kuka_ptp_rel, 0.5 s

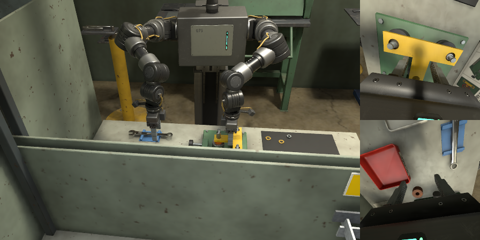R joints 109 18 -126 74 -66 26 59, 628 -240 149, 0 0 -100, -100 6 0, 72. L joints 101 4 -118 73 -67 19 67, 597 84 96, 0 0 -100, 100 -6 0, 56. Torso joints 730. Camera 1691 -22 1019, -80 -8 -60, -7 100 -4

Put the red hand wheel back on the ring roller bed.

R: PTP_REL {A1 -0.04, A2 -0.08, A3 0.00, A4 -0.05, A5 0.00, A6 -0.01, A7 0.03}
L: PTP_REL {A1 3.50, A2 1.96, A3 0.21, A4 0.88, A5 -1.67, A6 2.78, A7 -1.92}
L: GRIP(52.8)
